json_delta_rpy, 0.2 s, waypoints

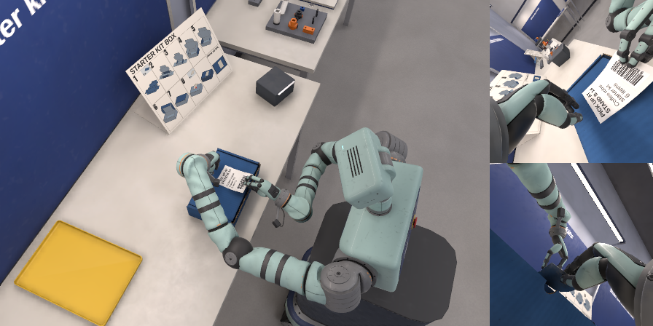R 493 -19 907, 94 -8 -34, 33 -3 94, 0, tips 13 31 104, 17 40 105, 3 42 104. L 615 -16 914, 0 -3 -100, -3 100 -3, 8, tips 12 -29 104, 17 -50 105, 4 -49 105. Base. Camera 234 584 2137, 21 -47 -86, -91 -41 0

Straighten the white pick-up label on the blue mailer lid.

{"right": {"position": {"x": 1.0, "y": 0.4, "z": 1.4}, "rotation": {"roll": 1.6, "pitch": 0.2, "yaw": 1.0}, "thumb": {"thumb_x": 1.1, "thumb_y": 7.0, "thumb_z": -2.0}, "index": {"index_x": -0.3, "index_y": -5.9, "index_z": -2.5}, "middle": {"middle_x": 0.2, "middle_y": -1.9, "middle_z": -1.0}}, "left": {"position": {"x": 0.0, "y": 0.0, "z": -0.2}, "thumb": {"thumb_x": 0.1, "thumb_y": 0.2, "thumb_z": 0.1}, "index": {"index_x": 0.0, "index_y": -0.2, "index_z": 0.1}, "middle": {"middle_x": 0.0, "middle_y": -0.2, "middle_z": 0.1}}, "base": {"forward": 0.0, "left": -0.1, "turn_left": 0.0}}
